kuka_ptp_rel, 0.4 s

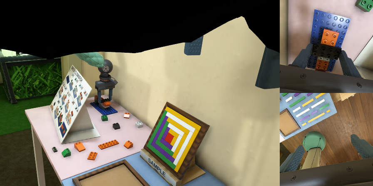R joints 65 71 -42 122 -84 115 -132, 599 -433 618, 0 0 -100, 0 -100 0, 110. L joints 69 64 -105 72 91 -55 -66, 735 688 69, 0 1 -100, -97 -26 0, 63. Torso joints 886. Base. Camera 423 -633 672, 35 86 -38, 93 -35 6

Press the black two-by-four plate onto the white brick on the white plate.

R: PTP_REL {A1 0.03, A2 -0.12, A3 -0.05, A4 -0.11, A5 -0.07, A6 0.06, A7 -0.02}
L: PTP_REL {A1 -0.69, A2 -0.46, A3 0.13, A4 -0.75, A5 0.16, A6 0.48, A7 -0.29}
L: GRIP(52.7)
